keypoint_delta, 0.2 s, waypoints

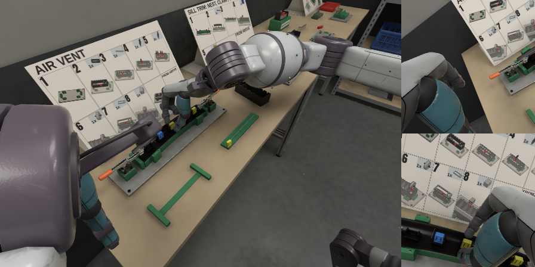R -88 425 461, -24 96 -17, -70 -5 71, 10, tips 22 37 153, 24 79 155, 9 54 92. L -186 309 139, 0 100 0, 78 0 -63, 83, tips 21 14 152, 22 -126 154, 9 -54 93. Camera 493, 0 72 70, 100 0 0

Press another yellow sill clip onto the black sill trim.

R488493484520508531527508525t500500500i500500500m500500500 L500500500496500502503500497t500500500i500497499m500500500
